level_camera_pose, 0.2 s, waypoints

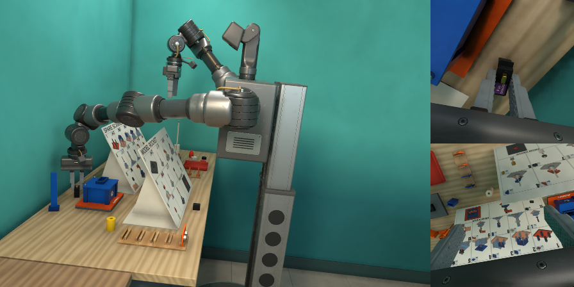R -173 133 1423, 0 100 0, -4 0 -100, 110. L -491 506 1203, 0 100 1, -94 0 -33, 19. Base. Camera 546, 2 23 97, 99 -10 0
R457533606500600500496500400110 L377626551500600501406500467019 B500500500

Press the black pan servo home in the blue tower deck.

L377627551500600501406500467000
